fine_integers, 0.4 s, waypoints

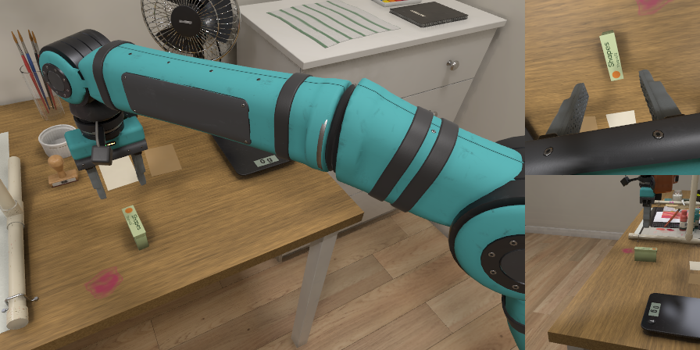R 795 522 149, 0 0 -100, -8 100 0, 60. Camera 273 521 611, 64 -35 -68, -46 -89 3
79460,52188,14940,1271,-31344,4,6034

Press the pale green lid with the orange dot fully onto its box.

done
